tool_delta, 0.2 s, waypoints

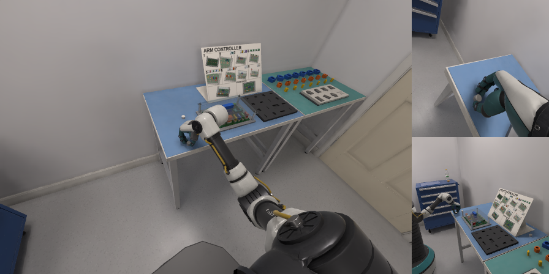R -31 555 477, 0 100 0, -85 0 53, 20, tips 15 30 124, 23 65 125, 7 64 125, -10 40 66, -22 39 59. Base. Head -36 40. Camera 574, 6 73 68, 100 -9 0

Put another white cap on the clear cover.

R500500500500500500492t500504500i500495500m500495500r500500500l500500500
